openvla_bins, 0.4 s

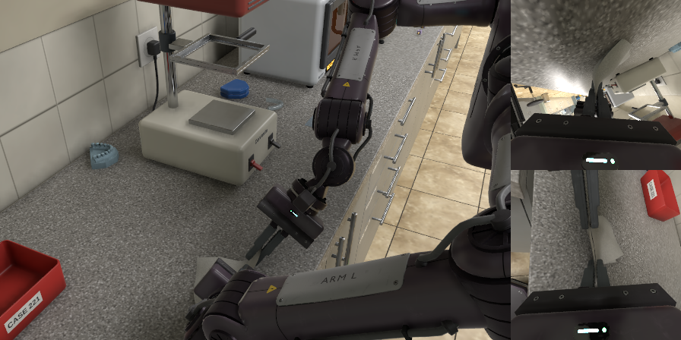R 0 150 873, -64 75 17, -76 -65 1, 4. L -13 168 797, 15 -15 98, -77 -64 2, 3. Camera 647, 2 -82 -57

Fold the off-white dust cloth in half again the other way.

129 128 127 128 128 128 55 129 129 128 128 128 128 51
